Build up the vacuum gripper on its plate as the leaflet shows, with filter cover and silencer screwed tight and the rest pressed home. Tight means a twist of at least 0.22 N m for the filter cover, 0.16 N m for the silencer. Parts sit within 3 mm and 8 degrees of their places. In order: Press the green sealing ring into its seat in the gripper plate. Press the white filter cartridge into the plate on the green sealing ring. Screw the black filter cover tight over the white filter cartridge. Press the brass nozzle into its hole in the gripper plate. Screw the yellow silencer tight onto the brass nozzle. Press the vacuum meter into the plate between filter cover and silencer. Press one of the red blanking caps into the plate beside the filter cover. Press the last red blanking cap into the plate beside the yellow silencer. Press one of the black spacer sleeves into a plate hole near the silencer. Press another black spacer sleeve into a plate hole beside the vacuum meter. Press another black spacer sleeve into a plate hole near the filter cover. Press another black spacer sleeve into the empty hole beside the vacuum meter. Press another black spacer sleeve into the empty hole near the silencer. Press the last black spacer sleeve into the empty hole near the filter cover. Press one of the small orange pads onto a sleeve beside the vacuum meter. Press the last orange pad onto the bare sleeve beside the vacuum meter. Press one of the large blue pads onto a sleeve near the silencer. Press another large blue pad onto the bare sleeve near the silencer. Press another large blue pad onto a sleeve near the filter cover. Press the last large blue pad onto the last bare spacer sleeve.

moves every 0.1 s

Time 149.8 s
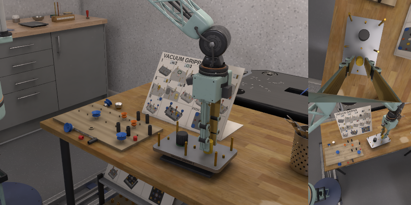C522 R545639515502600499556500583042e451491547

hold
hold
R500500500500500500476
hold
hold
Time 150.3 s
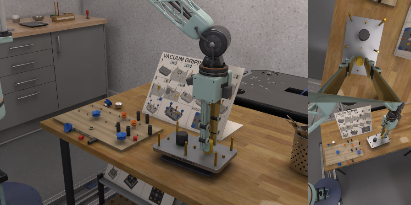C522 R545639515502600499556500583040e451491546

hold
hold
hold
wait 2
R500500500500517500500
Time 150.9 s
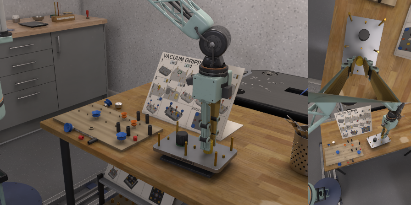C522 R545639515502600499557500583030e451491546

R500500500500534500500
R500500500500542500500
R500500500500542500500
R500500500500542500500
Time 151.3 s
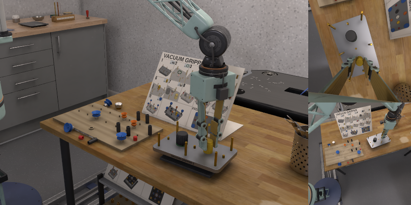C522 R545639515501600498591500541030e451491546

R500500500500542500500
R500500500500542500500
R500500500500542500500
R499500500500542500500
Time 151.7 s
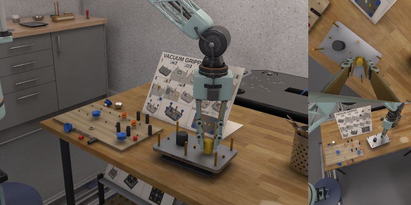C522 R545639515500600498599500489030e451491546

R499500500500542500500
R499500500500542500500
R499500500500542500500
R499500500500542500500
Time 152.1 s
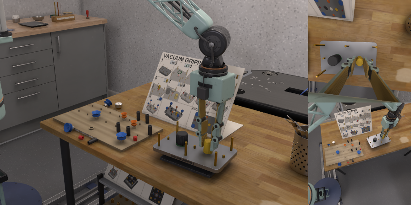C522 R545639515499600498570500428030e451490547

R499500500500542500500
R499500500500542501500
R499500500500541501500
R499501500500541500500
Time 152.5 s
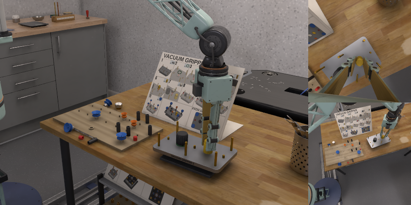C522 R545639514498600499516500401030e451491547

R499501500500542500500
R499501500501542500500
R499501500501542501500
R499501500500542500500
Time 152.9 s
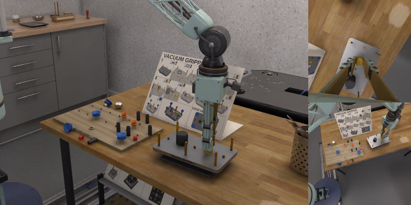C522 R545639514498600501456500410030e451491547

R499501501500542500500
R499501501501542500500
R499501501501542501500
R499501500501542500500
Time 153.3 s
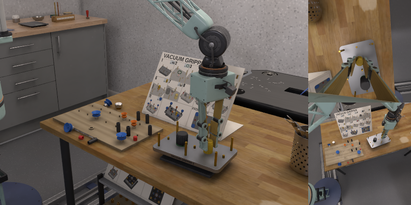C522 R545640514499600502417500445030e451491547

R499501501500542500500
R499501501501542500500
R500501501501542500500
R500501501501542500500
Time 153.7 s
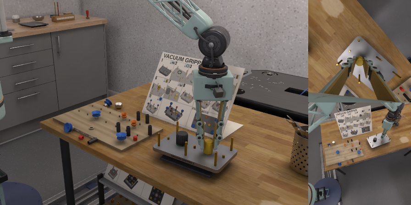C522 R545640514501600503401501511030e451491546

R500501501500542500500
R500501501500541500500
R500501501501542500500
R500501501501542500500
